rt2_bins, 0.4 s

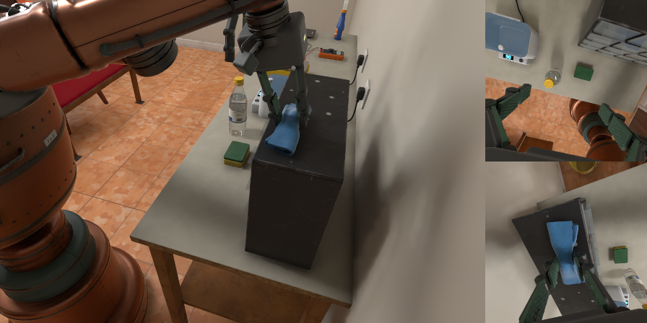R 736 152 1135, 28 17 -94, -96 2 -28, 33. L 531 466 1121, 0 0 -100, 0 -100 0, 138. Camera 776 -331 1434, -20 73 -66, 96 29 4

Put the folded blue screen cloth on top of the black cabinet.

0 129 128 131 128 128 128 103 128 128 128 128 128 128 0
